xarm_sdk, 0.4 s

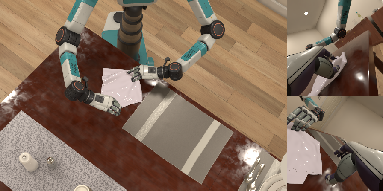R 609 -209 61, 13 35 -93, 32 87 37, 71, tips 15 5 122, 21 90 123, 4 90 123, -13 91 120, -28 91 104. L 430 -64 28, -10 -57 -82, 14 81 -58, 4, tips 18 -46 120, 21 -80 124, 4 -50 124, -13 -61 120, -28 -62 108. Camera 1191 -333 1557, -38 18 -91, 17 98 12
right.set_servo_cartesian([609.0, -208.5, 60.9, 158.2, 0.2, 160.1])
right.set_gripper_position(645)
right.move_thumb(15.0, 4.5, 122.4)
right.move_index(21.0, 90.2, 122.6)
right.move_middle(3.6, 90.1, 122.8)
right.move_ring(-12.8, 90.7, 119.7)
right.move_little(-27.9, 90.9, 103.6)
left.set_servo_cartesian([429.6, -63.6, 27.8, -144.9, -0.2, 169.8])
left.set_gripper_position(37)
left.move_thumb(18.2, -46.3, 119.7)
left.move_index(21.1, -80.4, 123.7)
left.move_middle(3.8, -50.1, 124.3)
left.move_ring(-12.7, -60.7, 119.7)
left.move_little(-27.9, -62.0, 107.8)

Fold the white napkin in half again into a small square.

right.set_servo_cartesian([608.7, -208.3, 60.8, 158.3, 0.3, 160.0])
right.set_gripper_position(643)
right.move_thumb(15.2, 4.6, 122.5)
right.move_index(20.9, 89.9, 122.9)
right.move_middle(3.7, 89.9, 122.8)
right.move_ring(-12.8, 90.4, 119.6)
right.move_little(-27.8, 90.2, 103.7)
left.set_servo_cartesian([429.6, -63.6, 27.7, -144.9, -0.3, 169.8])
left.set_gripper_position(209)
left.move_thumb(15.2, -28.7, 121.7)
left.move_index(21.1, -79.4, 123.7)
left.move_middle(3.8, -66.1, 123.7)
left.move_ring(-12.7, -70.8, 119.7)
left.move_little(-28.4, -72.7, 107.8)
